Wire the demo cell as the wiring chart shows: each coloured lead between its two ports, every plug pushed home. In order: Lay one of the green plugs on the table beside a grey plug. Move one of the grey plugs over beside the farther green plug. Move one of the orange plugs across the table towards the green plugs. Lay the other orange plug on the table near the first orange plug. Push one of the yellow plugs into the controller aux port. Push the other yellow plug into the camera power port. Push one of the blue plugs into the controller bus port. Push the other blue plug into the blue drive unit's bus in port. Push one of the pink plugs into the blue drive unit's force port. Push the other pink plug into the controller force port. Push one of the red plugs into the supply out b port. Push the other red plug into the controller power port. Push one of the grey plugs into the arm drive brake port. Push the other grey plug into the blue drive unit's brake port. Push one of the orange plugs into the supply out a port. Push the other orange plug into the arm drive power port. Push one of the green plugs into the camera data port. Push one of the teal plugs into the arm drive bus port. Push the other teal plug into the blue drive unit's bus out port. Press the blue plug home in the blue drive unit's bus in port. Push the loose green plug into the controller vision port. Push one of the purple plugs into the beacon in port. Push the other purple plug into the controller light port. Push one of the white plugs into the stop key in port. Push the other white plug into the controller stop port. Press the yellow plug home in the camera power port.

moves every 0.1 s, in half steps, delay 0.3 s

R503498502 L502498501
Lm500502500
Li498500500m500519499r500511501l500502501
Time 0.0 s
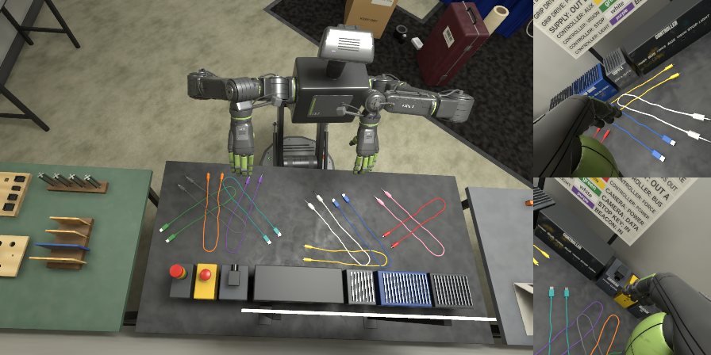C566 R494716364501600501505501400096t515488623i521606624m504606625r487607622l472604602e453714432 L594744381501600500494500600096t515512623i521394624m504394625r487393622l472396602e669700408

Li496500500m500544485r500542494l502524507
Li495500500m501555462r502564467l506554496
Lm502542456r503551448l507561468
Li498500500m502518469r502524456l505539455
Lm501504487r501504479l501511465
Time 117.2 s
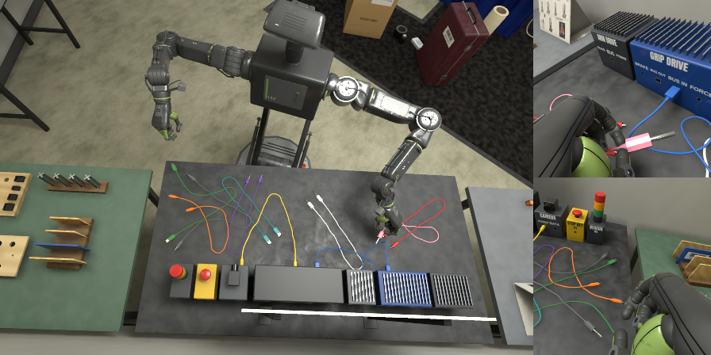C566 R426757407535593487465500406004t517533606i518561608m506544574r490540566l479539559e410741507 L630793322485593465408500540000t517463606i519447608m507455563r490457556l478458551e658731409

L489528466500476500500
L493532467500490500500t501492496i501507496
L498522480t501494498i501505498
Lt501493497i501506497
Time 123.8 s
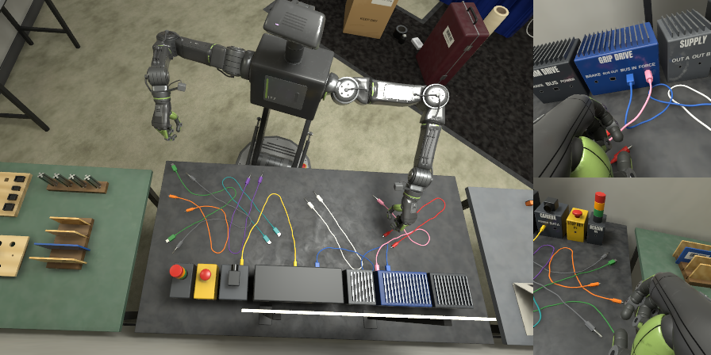C566 R426757407535593487465500406004t517533606i518561608m506544574r490540566l479539559e410740507 L640791335464593492478500598005t518467607i518439608m506457574r490460566l478460559e664718431

L524512551501568498500e502534497
L525516552500572500500
L524526551498574499500
L518530542498568499500
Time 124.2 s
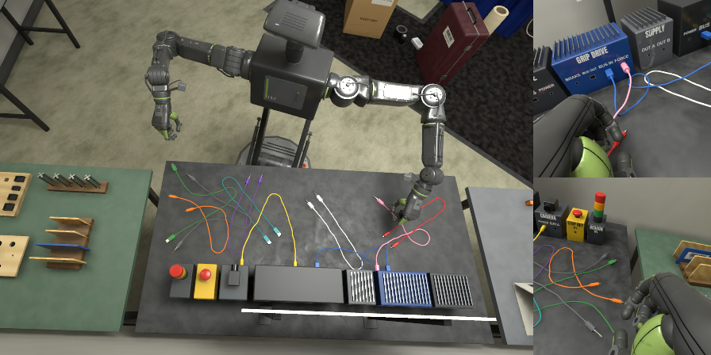C566 R426757407535593487465500406004t517533606i518561608m506544574r490540566l479539559e410741507 L644793343463593505512499599005t518467607i518439608m506457574r490460566l478460559e665725435

L512530530500556500500
L508538519501538498500
L506550512501520498500
L503542510
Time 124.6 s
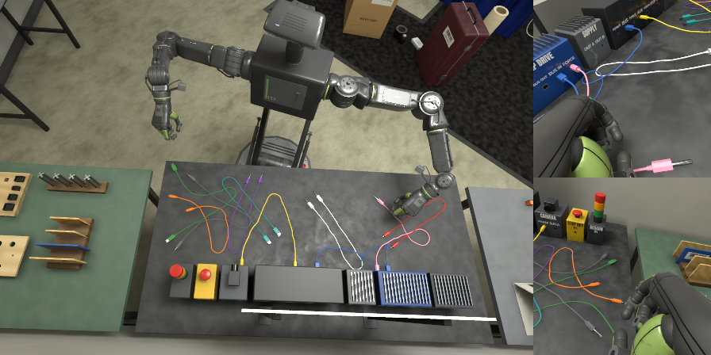C566 R426757407535593487465500406004t517533606i518561608m506544574r490540566l479539559e410741507 L649798355470593522560500580005t518467607i518439608m506457574r490460566l478460559e664728429

L500518503
hold
hold
hold
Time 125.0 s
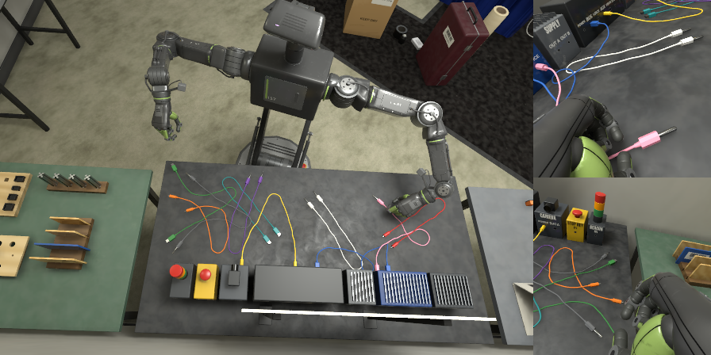C566 R426757407535593487465500406004t517533606i518561608m506544574r490540566l479539559e410741507 L651807358475593528574500567005t518467607i518439608m506457574r490460566l478460559e662729420

hold
hold
L496500499
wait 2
L497498500
L485504503
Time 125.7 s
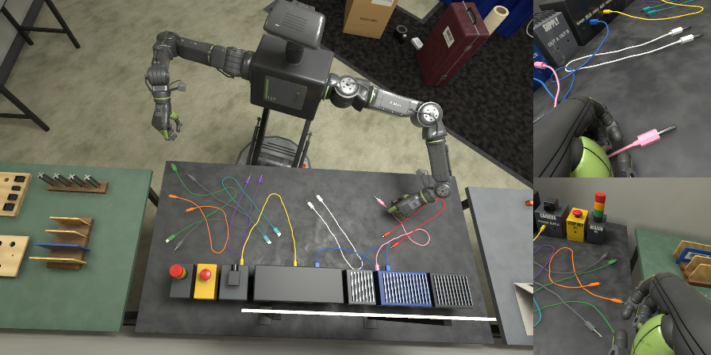C566 R426757407535593487465500406004t517533606i518561608m506544574r490540566l479539559e410741507 L651807358475593528574500568005t518467607i518439608m506457574r490460566l478460559e662729420

L474514505500498500500
L475524506
L484528505500498500500
L490526503
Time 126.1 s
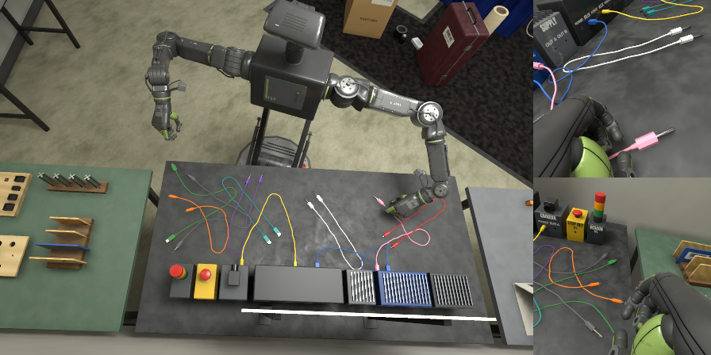C566 R426757407535593487465500406004t517533606i518561608m506544574r490540566l479539559e410741507 L649808359475593528574500568005t518467607i518439608m506457574r490460566l478460559e662729421

L496520499
L500510500
hold
L499500502
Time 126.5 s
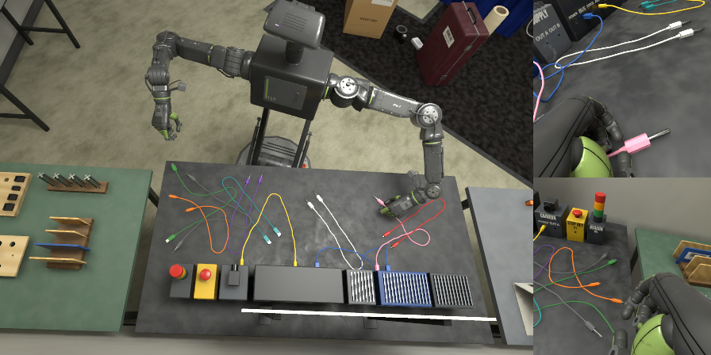C566 R426757407535593487465500406004t517533606i518561608m506544574r490540566l479539559e410741507 L645814359474593528573500569005t518467607i518439608m506457574r490460566l478460559e662730420

hold
Lt500496500i501505500
hold
hold
Lt499500500i500505500
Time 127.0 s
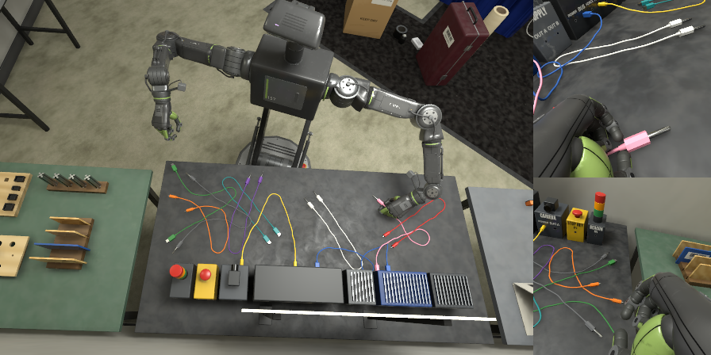C566 R426757407535593487465500406004t517533606i518561608m506544574r490540566l479539559e410741507 L645815359474593527573500569004t518467606i518439608m506457574r490460566l478460559e661730419

Lt500500499i500503499m500500499r500500499
Lt500495497i501507497m500500497r500500497l501500498
L500500500t501490495i502509495
L500492500t500493497i501506497m500500497r500500497l501499497
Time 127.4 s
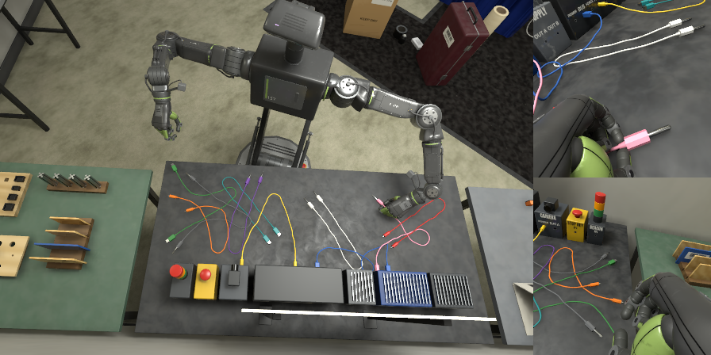C566 R426757407535593487465500406004t517533606i518561608m506544574r490540566l479539559e410741507 L645815359474593527573500569000t518464606i519444608m506457574r490460566l478460559e661730419

L498482499t500496498m500500497r500500497
L498466499t500497499i500503499m500500497l500500498
L496452499500496500500m500500497r500500497l500500498
L492448497500482500500m500500497l500500498
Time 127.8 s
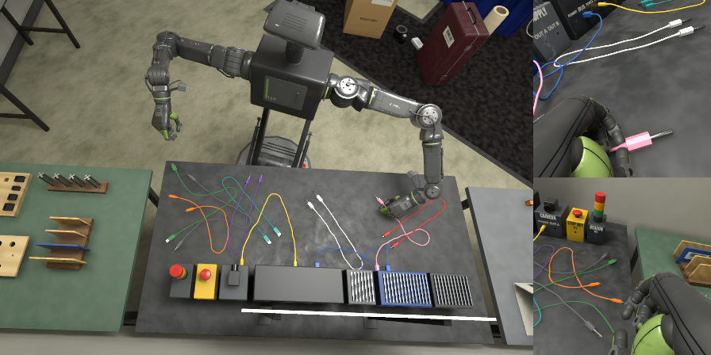C566 R426757407535593487465500406004t517533606i518561608m506544574r490540566l479539559e410741507 L646814359474593527573500569000t518463605i519446607m506457571r490460563l479460557e661730419

L486452495500468500500m500500497r500499497l500499498
L476452489500454500500
L464450482502444501500i501504498m500499498l500499498
L453456476502438501500t501495498m500499498r500499499
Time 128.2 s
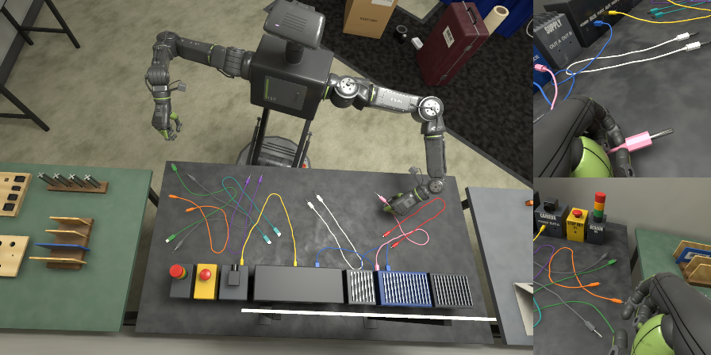C566 R426757407535593487465500406004t517533606i518561608m506544574r490540566l479539559e410741507 L644805359472593525566500575000t518463606i519446607m506456567r490460560l479460554e663728426

L447464471499436502500i501505498m500499498r500499499
L450476474499448502500t501493497i501506497r500499499l500500499
L459486478499460502500t501493496i501507496r500499499
L466492481500466503500t501491496i501508496m500500499
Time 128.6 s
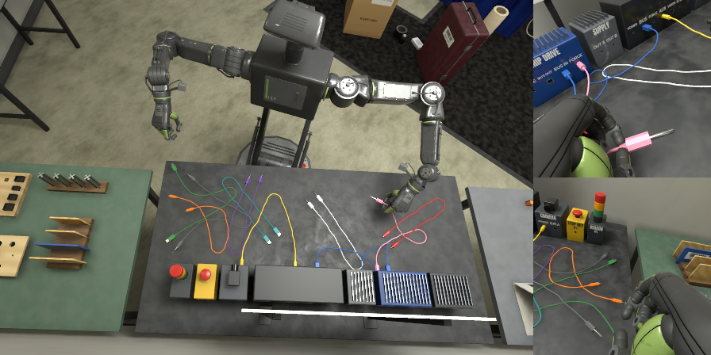C566 R426757407535593487465500406004t517533606i518561608m506544574r490540566l479539559e410741507 L636796354465593512530499595000t518463606i519446608m506455564r490459558l478458552e665724438

L468492483502468501500t501495498i501505498r499499499l500499499e497474485
L468494483502470501500t500496498i501504498l500500499e498486483
L468496483499470502500l501500500e500502487
L470500487500472500500m500500501e502520491
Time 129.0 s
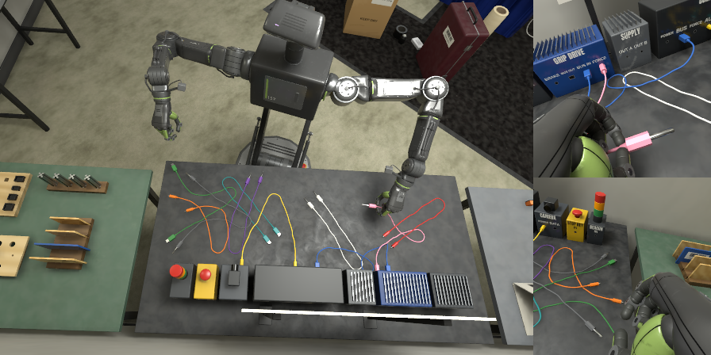C566 R426757407535593487465500406004t517533606i518561608m506544574r490540566l479539559e410741507 L627793349463593501500499600000t518463606i519447608m506455563r490458557l478458551e664717438

L471496485500472500500e503530492
L469496481500466500500e502538481
L454498474502454501500
L440498466500442500500t501494497i501505497
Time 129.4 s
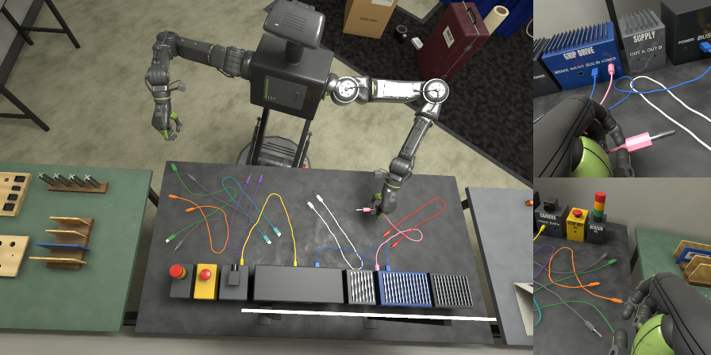C566 R426757407535593487465500406004t517533606i518561608m506544574r490540566l479539559e410741507 L621792345463593493479500598000t517463606i519447608m506455563r490457556l478458551e664717435

L434500461501436498500t501493497i501506497
L429498460500434500500t501492496i501507496m500500499
L431498462500434500500i501508496e437532360
L430500463501432498500t501491495i501509495
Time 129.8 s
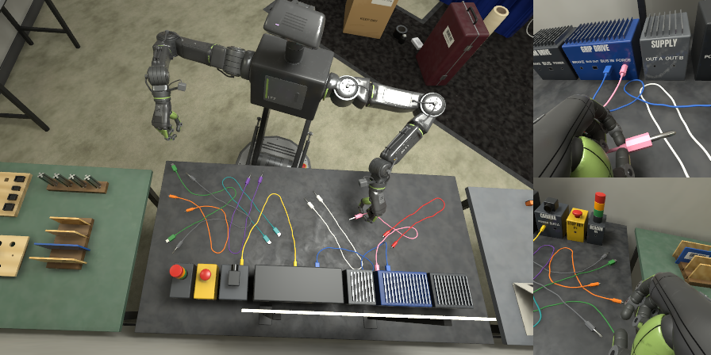C566 R426757407535593487465500406004t517533606i518561608m506544574r490540566l479539559e410741507 L611792339468593480446500584000t517463606i519447608m506455564r490457556l478458551e663725426

L430498463501432498500
L430502466503434500500t501490495
L435500470503438500500
L442500473502444501500
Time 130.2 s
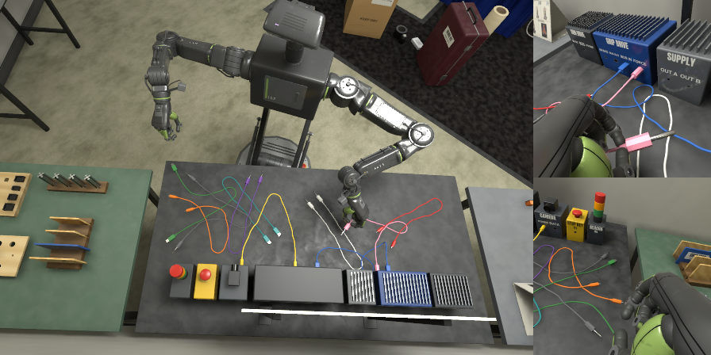C566 R426757407535593487465500406004t517533606i518561608m506544574r490540566l479539559e410740507 L596791330482592467412500548000t517462606i519447608m506455563r490457556l478458551e651732397

L453500479502456501500
L467500484500468500500
L483498492500482500500
Lt501493497i501506497
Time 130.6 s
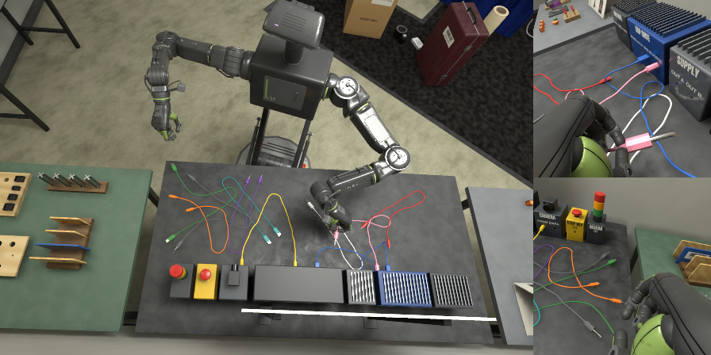C566 R426757407535593487465500406004t517533606i518561608m506544574r490540566l479539559e410740507 L584792323497593462400500506000t517462606i519447608m506455563r490457556l478458551e628738376

Lt501496498i501504498
hold
Lm500500501
Lt501495498
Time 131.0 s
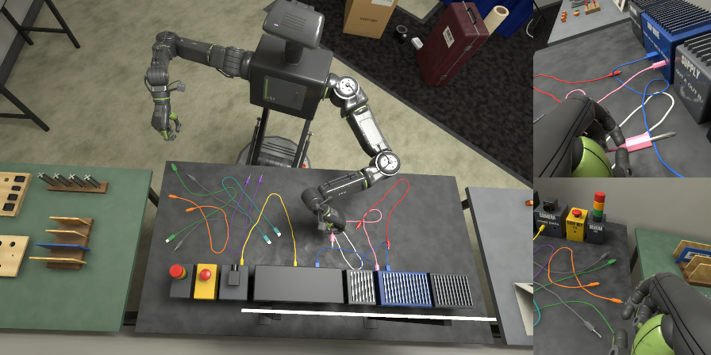C566 R426757407535593487465500406004t517533606i518561608m506544574r490540566l479539559e410740507 L580792321502593462400500495000t517462606i519447608m506455563r490457556l478458551e619740372

L503500502
hold
hold
L503498502
B501495500
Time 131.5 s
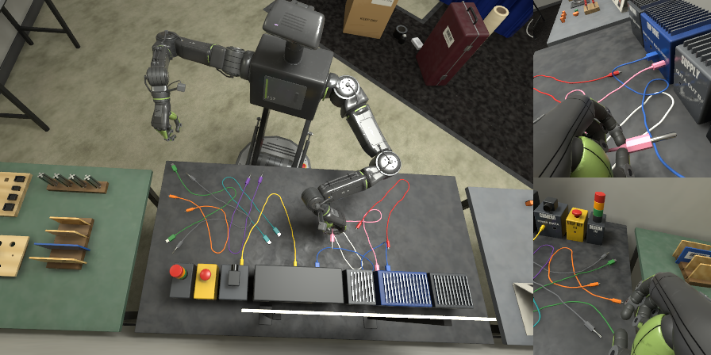C566 R426757407535593487465500406004t517533606i518561608m506544574r490540566l479539559e410740507 L581792321502593462400500495000t517463606i519447608m506455563r490457556l478458551e620740372

B504484501
B508470501
B511460501
B512455501
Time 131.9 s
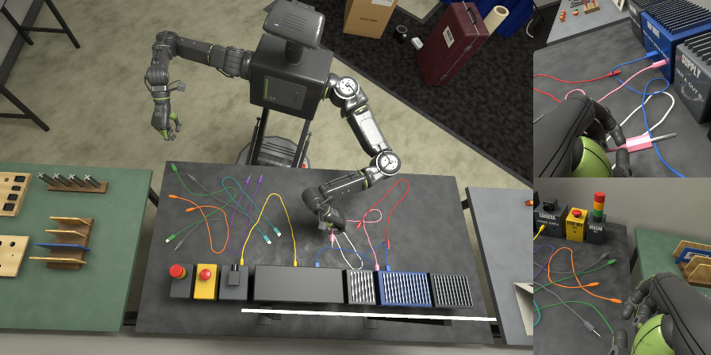C566 R425757407535593487465500406004t517533606i518561608m506544574r490540566l479539559e409740507 L580792321501593462400499495000t517463606i519447608m506455563r490457556l478458551e619740372

B511458501
B509467501
B505482501
hold
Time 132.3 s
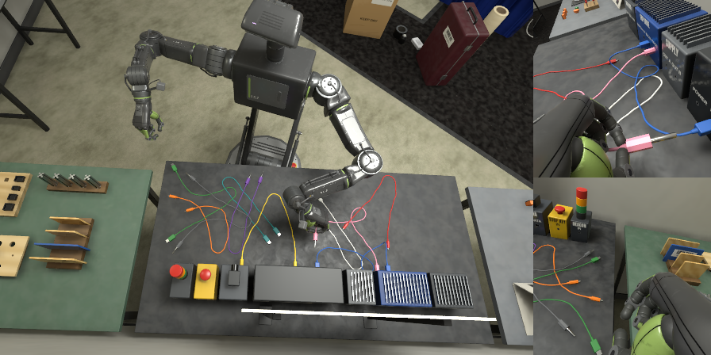C566 R406758407535593487465500406004t517533606i518561608m506544574r490540566l479539559e393741508 L561792322502593462400500495000t517463606i519446608m506455563r490457556l478458551e603740373

hold
hold
hold
hold
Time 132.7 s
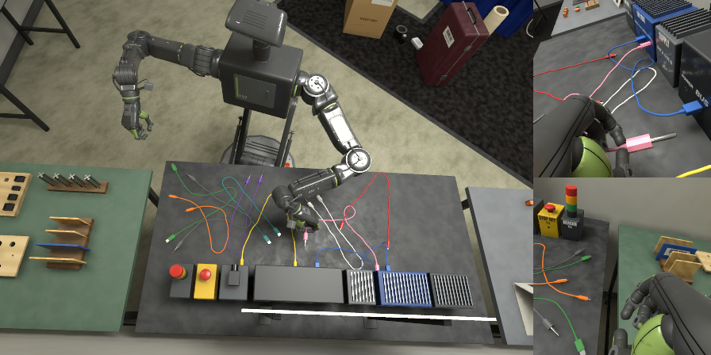C566 R399758407535593487465500406004t517533606i518561608m506544574r490540566l479539559e383740507 L555792322502593462400500495000t517463606i519446608m506455564r490457556l478458551e595740374

hold
hold
hold
L504498501500500500500
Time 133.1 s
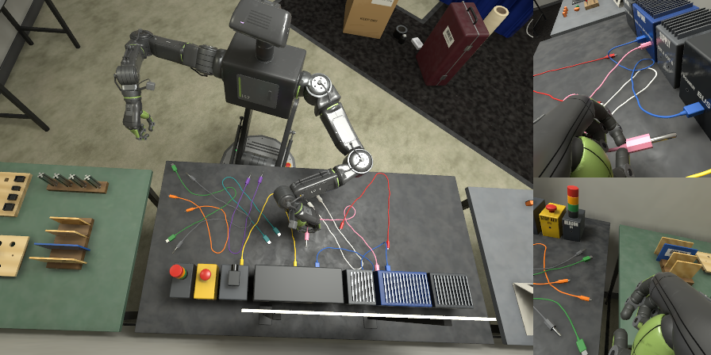C566 R400757407535593487465500406004t517533606i518561608m506544574r490540566l479539559e383740507 L555792322502593462400500495000t517463606i519446608m506455564r490457556l478458551e594740373

hold
hold
L501502483
L503510464
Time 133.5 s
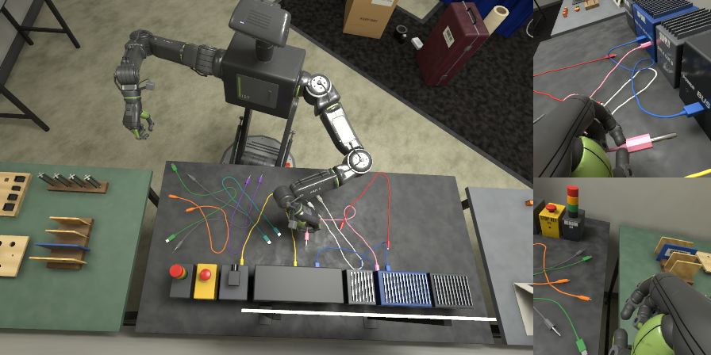C566 R400757407535593487465500406004t517533606i518561608m506544574r490540566l479539559e383740507 L556792322502593462400500495000t517463606i519446608m506455564r490457556l478458551e594740373

L503524454
L503536454t501494497i501506497
L502538461i501505497
L502532471i501506497
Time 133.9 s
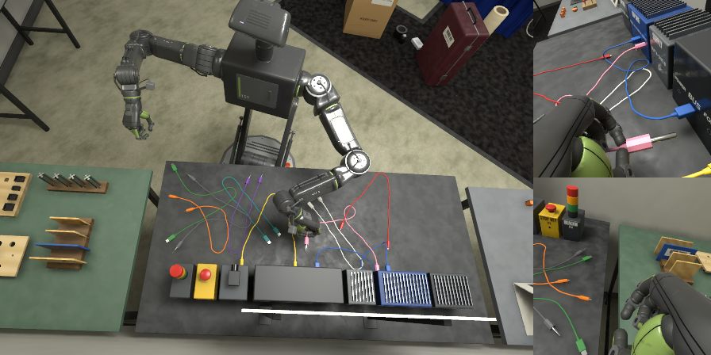C566 R400757407535593487465500406004t517533606i518561608m506544574r490540566l479539559e383740507 L556794317502593463400500495000t517463606i519446608m506455563r490457556l478458551e592740372

L501518486t501493497i500507496m500500499
Li500506496
L502498501t501495497i501505497
Lt501495498
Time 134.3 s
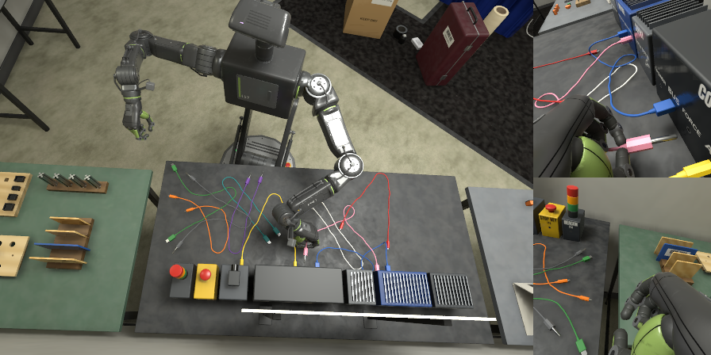C566 R400757407535593487465500406004t517533606i518561608m506544574r490540566l479539559e383740507 L556801309502593463400500494000t517463606i520447608m506455563r490457556l478458551e587744371

L503500500500498500500m500500501
L503508490502492501500
L504516482503486500500
L502512481503488500500
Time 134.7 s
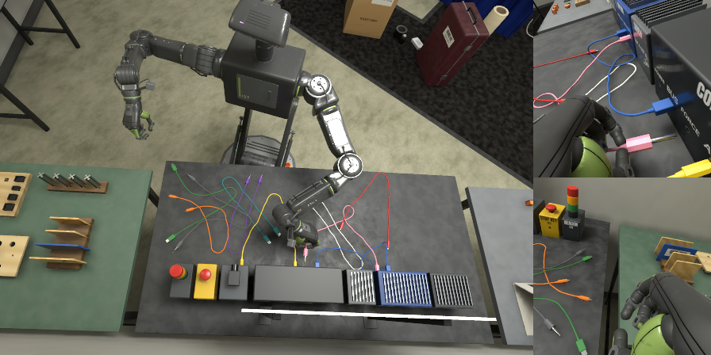C566 R400757407535593487465500406004t517533606i518561608m506544574r490540566l479539559e383740507 L556802309502593463400500495000t517463606i519447608m506455563r490457556l478458551e587744371

L501504483
L501496483
L502496484
hold
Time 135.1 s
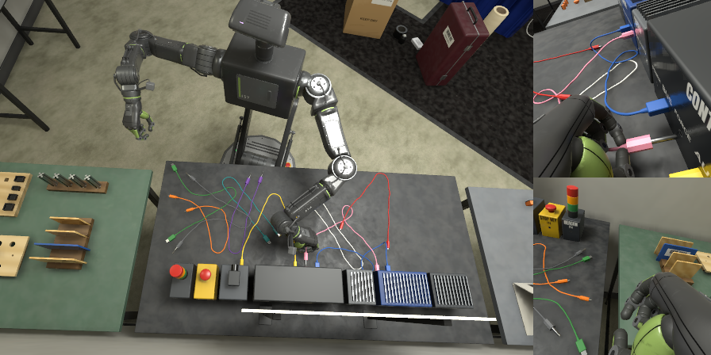C566 R400757407535593487465500406004t517533606i518561608m506544574r490540566l479539559e383740507 L556805305505593465401500487000t517463606i519447608m506455564r490457556l478458551e582746369

L501498498
hold
hold
hold
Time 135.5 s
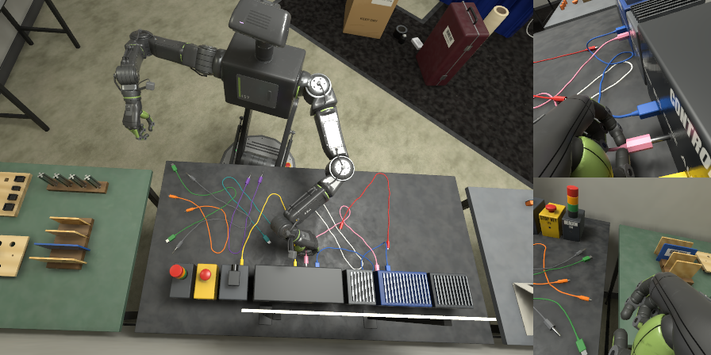C566 R400757407535593487465500406004t517533606i518561608m506544574r490540566l479539559e383740507 L556804302505593465401500487000t517463606i519447608m506455564r490457556l478458551e579745369

hold
hold
hold
L500498490
L499498482497498500500t501496498i500504498m500500501r500500501l500501501
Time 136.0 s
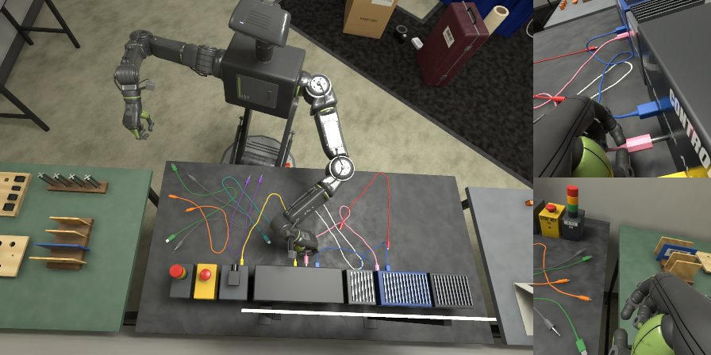C566 R400757407535593487465500406004t517533606i518561608m506544574r490540566l479539559e383740507 L556804302505593464401500487000t517463606i519447608m506455564r490457556l478458551e579745369

L498496480
L496496482t502495498e482490494
L498498483497500500500i501505497
L500496480t502495498i501506497m500500499r500500499l501499500
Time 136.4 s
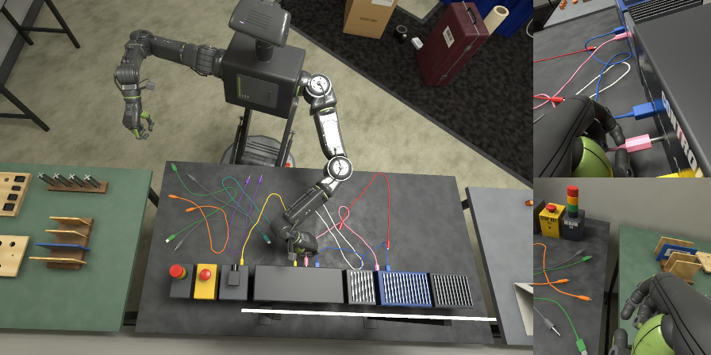C566 R400757407535593487465500406004t517533606i518561608m506544574r490540566l479539559e383740507 L556804300505593464401500486000t516463606i519446608m506455564r490457557l478459551e577745368

L499496482t502494497i501507496
Ll500499499
Lt502494497
Lm500500499r500499499
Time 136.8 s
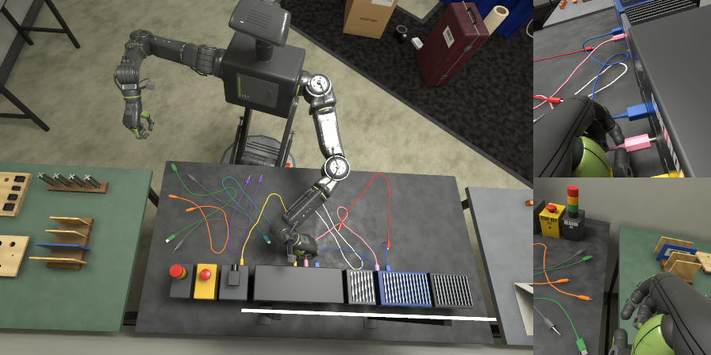C566 R400757408535593487465500406004t517533606i518561608m506544574r490540566l479539559e383741507 L555804298506593463401500486000t516462606i519445608m506455564r490457557l478459552e575745368

L501496493
L498496486
L496496479
L496494482
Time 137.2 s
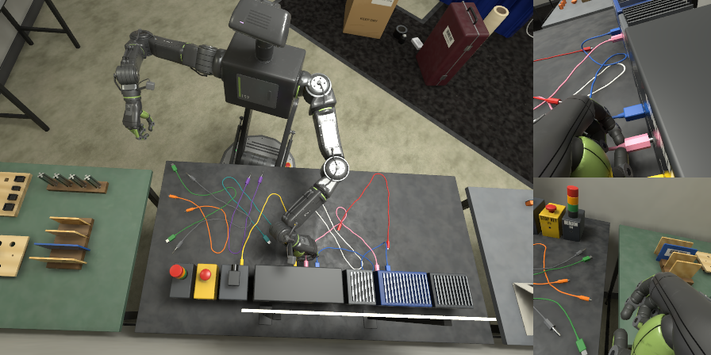C566 R400757407535593487465500406004t517533606i518561608m506544574r490540566l479539559e383741507 L555804297505593463401500486000t516461606i519445608m506455563r490457556l478458551e574745367

hold
hold
L501496496
L504498505t502498498i501505497m500500503r500501502l500501501
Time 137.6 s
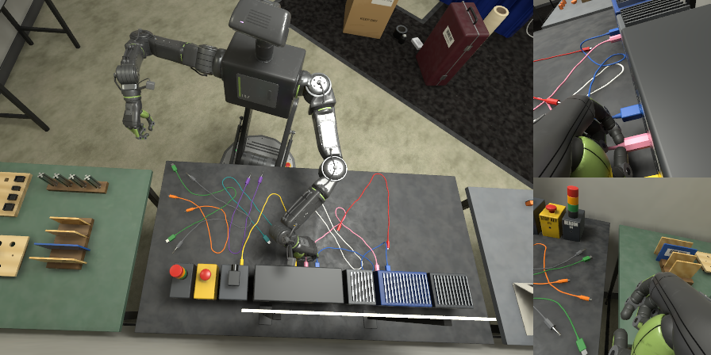C566 R400757408535593487465500406004t517533606i518561608m506544574r490540566l479539559e383741507 L555804296506593463401500485000t516461605i519445608m506455563r490457556l478458551e572745367

L502498507t502503500i500499499m500501506r500501503l501502505
L501496508t501506501i499494500m500501510r500502508
L501482516i499494500r500502507
L506464525t500505501i499495500l500500502
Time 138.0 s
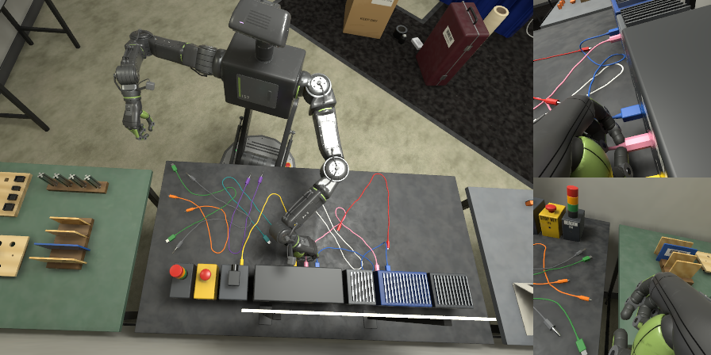C566 R400757407535593487465500406004t517533606i518561608m506544574r490540566l479539559e383741507 L555804296505592462401500486000t517462605i519445608m506456564r490457557l478459551e574745367

L529450535500502500500t500502500i500499499m500500502r500501503l500500502
L552444543500506500500m500500502
L586450546500508500500i500501500l500500502
L614464546500510500500e618472554
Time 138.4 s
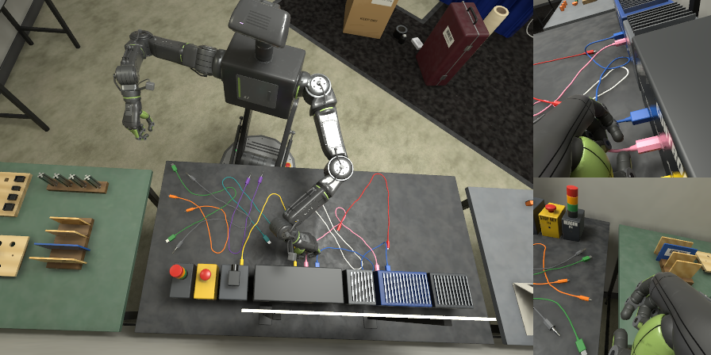C566 R400757407535593487465500406004t517533606i518561608m506544574r490540566l479539559e383741507 L556799300505593462401500486005t517467606i518438608m506457573r490460564l478460556e578743368

L629484539502512501500e613472563
L632494532502512501500
L632500529500512500500l501501501
L632500529500512500500
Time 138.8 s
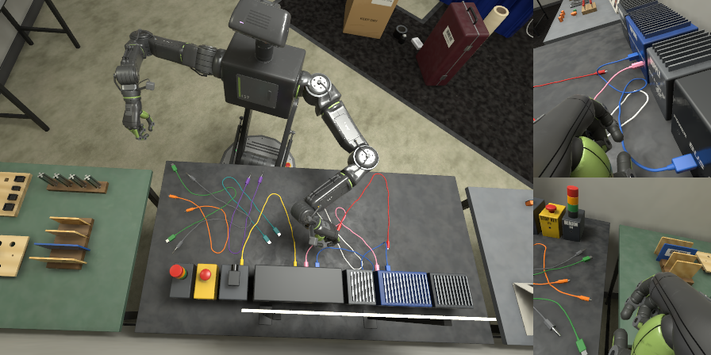C566 R400757407535593487465500406004t517533606i518561608m506544574r490540566l479539559e383740507 L575790310503592462400500493005t517468606i518439608m506457574r490460566l478460558e599738376

L632504529500514500500
L632504529498512499500
L630508528498512499500
L628516528500512500500
